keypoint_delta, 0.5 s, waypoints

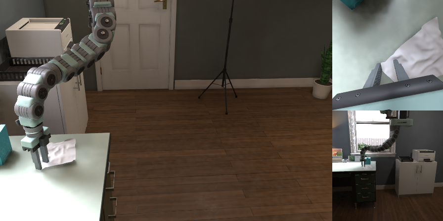R -485 802 976, 1 100 0, 28 0 96, 35. Base. Camera 1565, 1 49 87, 100 -2 0

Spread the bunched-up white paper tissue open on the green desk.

R501502500503500513496500488 B500500500
